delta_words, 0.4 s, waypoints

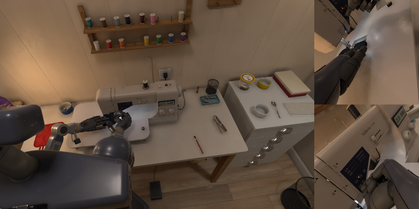R -254 837 640, -47 24 85, 88 1 48, 0, tips 21 44 80, 18 48 125, 6 43 74, -10 40 66, -22 38 60. L -424 953 577, 10 98 15, -74 17 -65, 29, tips 56 -104 74, 27 -143 97, 4 -153 102, -18 -145 98, -40 -123 85. Base. Camera 1749, -3 77 64, 100 4 0

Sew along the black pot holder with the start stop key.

R right 0t500500500i500501500m500500500r500500500l500500500 L left 1 down 2 away 2 tipaway 0 close 1t500500500i499502502m500501501r500500500l500500500 B500500500
